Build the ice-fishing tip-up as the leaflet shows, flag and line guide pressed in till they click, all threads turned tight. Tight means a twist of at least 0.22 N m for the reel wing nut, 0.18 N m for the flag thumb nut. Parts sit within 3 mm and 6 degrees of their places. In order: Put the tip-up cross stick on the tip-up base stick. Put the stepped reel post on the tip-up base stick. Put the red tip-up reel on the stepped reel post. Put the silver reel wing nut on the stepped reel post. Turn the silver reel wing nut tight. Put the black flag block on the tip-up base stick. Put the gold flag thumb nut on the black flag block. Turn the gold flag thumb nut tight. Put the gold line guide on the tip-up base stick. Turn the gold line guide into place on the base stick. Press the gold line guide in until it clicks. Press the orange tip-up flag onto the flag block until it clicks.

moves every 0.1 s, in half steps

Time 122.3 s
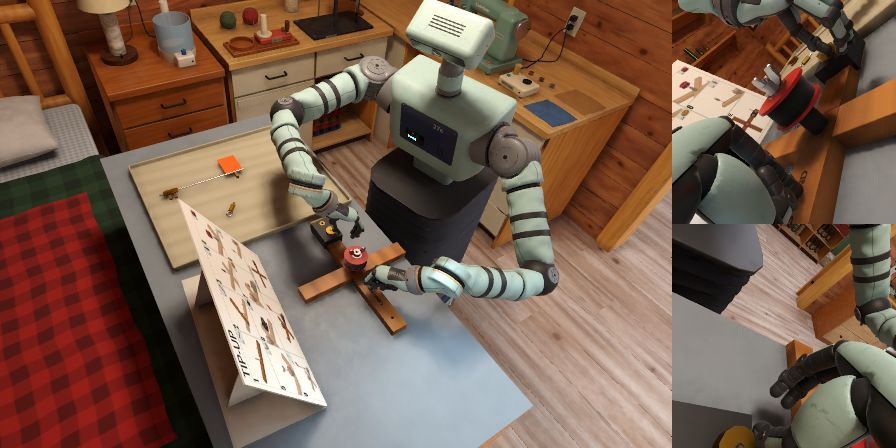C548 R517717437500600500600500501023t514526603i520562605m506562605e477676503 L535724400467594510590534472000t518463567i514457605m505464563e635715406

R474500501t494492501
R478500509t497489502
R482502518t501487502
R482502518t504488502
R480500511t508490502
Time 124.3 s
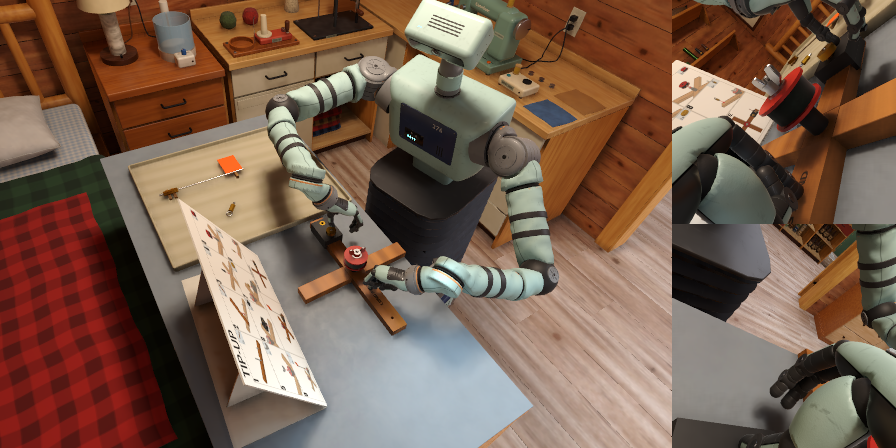C548 R518718442500600501600500500034t520515605i520562605m506562605e474676507 L535724400467594510590534472000t518463567i514458605m505464563e635714406

R505498472t492508498
R495500474t491503499
R485500480t493498500
R478500487t499495501
R476500497t501492502 Li499497500
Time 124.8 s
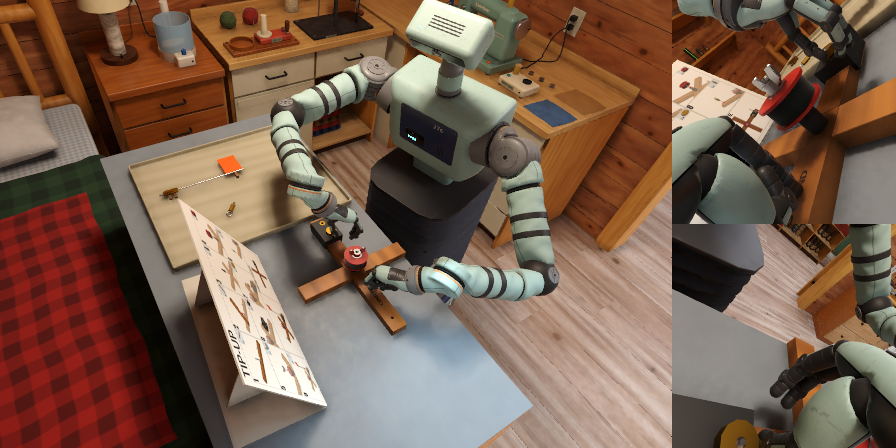C548 R516718436500600501600500501027t510523603i520562605m506562605e477676503 L535724400467594510590534472000t518463567i514457605m505464563e635714406

R476500507t502493502
R478500515t503492502
R485500522t506492501 Li499497500
R495500526t509495501
R505500526t510498501e488494518 Li499497500
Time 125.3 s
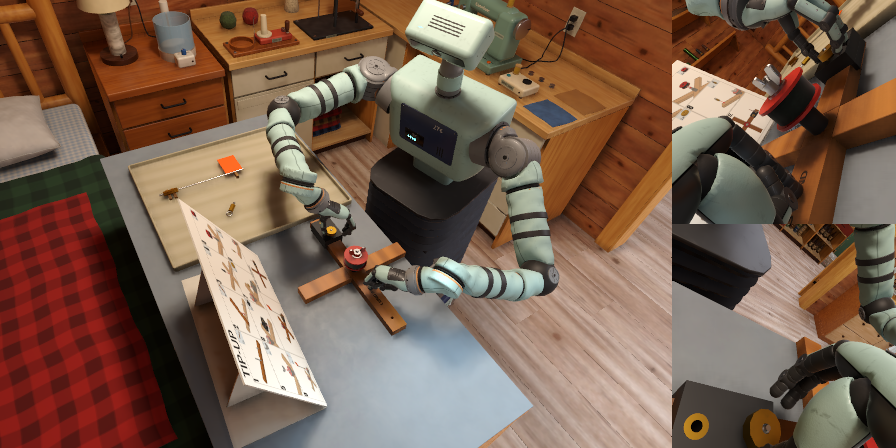C548 R512718440500600500600500501039t509511604i520562605m506562605e474677507 L535724400467594510590534472000t518463567i514457605m505464563e635714406

R505498524t509503500
R497498522t506506500
R488500510t500505499
R480500493t497503500
R482498482t496502500
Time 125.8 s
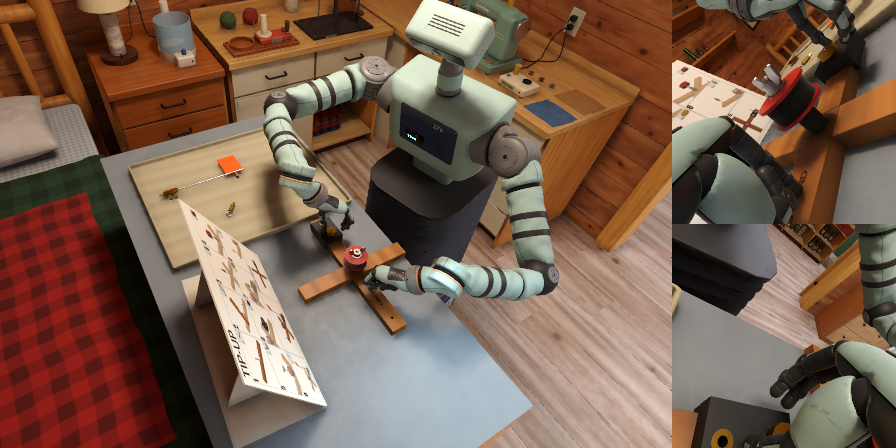C548 R511718444500600501600500501034t516515605i520562605m506562605e472676510 L535724400467594510590534472000t518463567i514457605m505464563e635714406

R491498474
R497500478
hold
hold
hold
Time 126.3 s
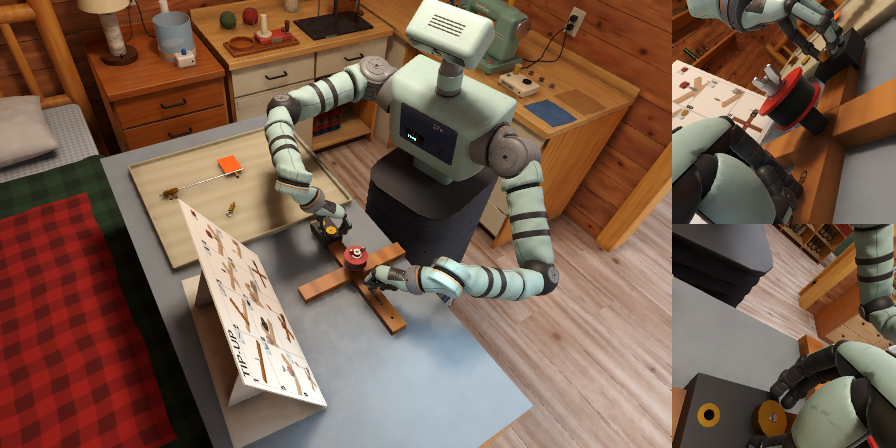C548 R510718440500600501600500501033t513516605i520562605m506562605e474676507 L535724400467594510590534472000t518463567i514457605m505464563e635714406

hold
hold
R498500500
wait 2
R504498498500502500500
R512498500 Li499496500
R514498508
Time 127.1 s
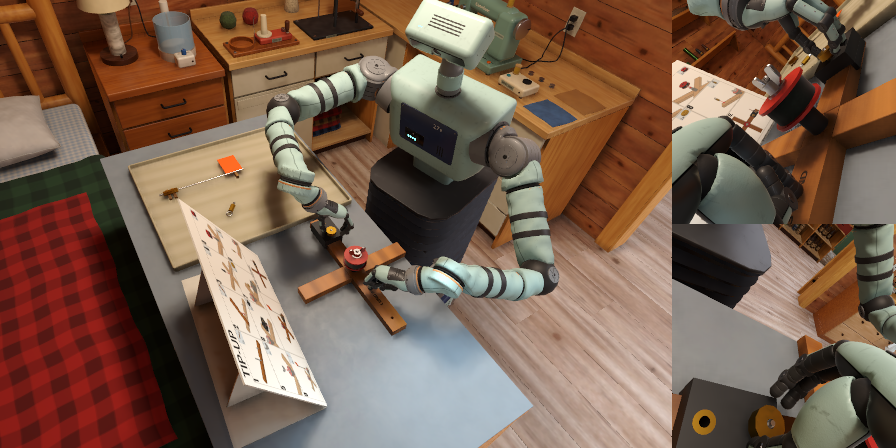C548 R511718440500600500600501500035t513515605i520562605m506562605e474676507 L535724400467594510590534472000t518463567i514457605m505464563e635714406

R514498516
R516500514
R520500511t501506499
R522500503t501508499
R524498497t500510499
